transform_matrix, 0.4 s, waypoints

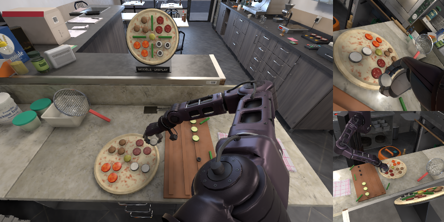R 398 -303 66, 0 0 -100, 79 62 0, 32, tips 13 17 104, 20 61 105, 5 61 105, -8 35 48, -18 34 44. Base. Head -48 44. Camera 105 -65 630, 48 -53 -70, -75 -67 0
matrix: -0.619 0.785 0.004 0.398 0.785 0.619 0.001 -0.303 -0.002 0.003 -1.000 0.066; gripper: 0.032; thumb: 0.013 0.017 0.104; index: 0.020 0.061 0.105; middle: 0.005 0.061 0.105; ring: -0.008 0.035 0.048; little: -0.018 0.034 0.044
base: 0.000 0.000 0.000
head: -0.843 0.775

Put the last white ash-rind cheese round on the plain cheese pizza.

matrix: -0.647 0.763 0.002 0.368 0.763 0.647 0.001 -0.178 0.000 0.002 -1.000 0.065; gripper: 0.017; thumb: 0.013 0.028 0.102; index: 0.019 0.056 0.104; middle: 0.005 0.055 0.104; ring: -0.008 0.034 0.048
